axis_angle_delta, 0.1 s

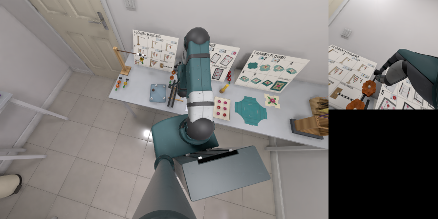R 581 -74 231, 85 2 -53, 50 -33 80, 4, tips 15 32 124, 16 59 125, 7 44 63. Base. Camera -5 160 915, 35 -8 -93, -22 -97 0

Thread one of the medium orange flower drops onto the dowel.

position: 2.7 5.9 0.5; rotation: -0.45 -0.45 0.77 8.4; gripper: 0.0; thumb: 0.1 0.9 -0.3; index: 0.1 -0.9 -0.3; middle: 0.0 0.0 0.0
base: 0.0 0.0 0.0
